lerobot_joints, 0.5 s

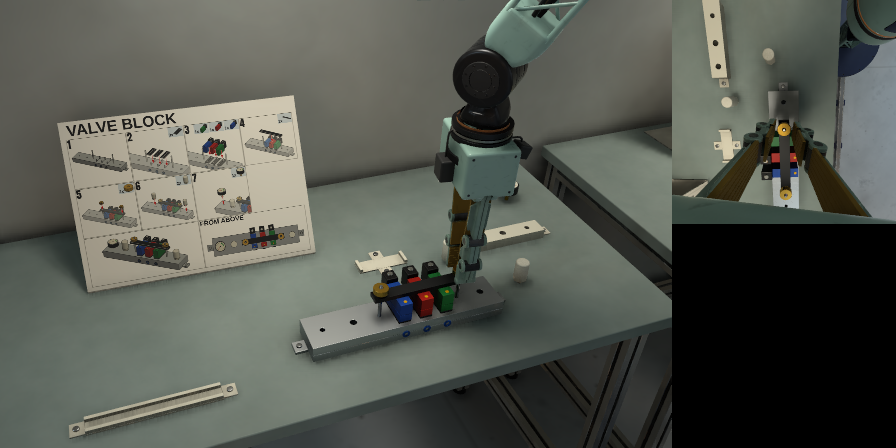R joints 48 24 126 0 30 -39, 417 -432 107, 0 0 -100, 17 99 0, 33. Torso joints 24. Camera 928 338 823, -28 -76 -58, -94 34 1
{"j1.pos": 48.2, "j2.pos": 23.8, "j3.pos": 125.9, "j4.pos": 0.4, "j5.pos": 30.4, "j6.pos": -38.9, "grip.pos": 19, "t1.pos": 24.0}

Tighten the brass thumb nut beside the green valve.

{"j1.pos": 48.3, "j2.pos": 23.8, "j3.pos": 125.8, "j4.pos": 0.3, "j5.pos": 30.6, "j6.pos": -85.0, "grip.pos": 19, "t1.pos": 24.0}
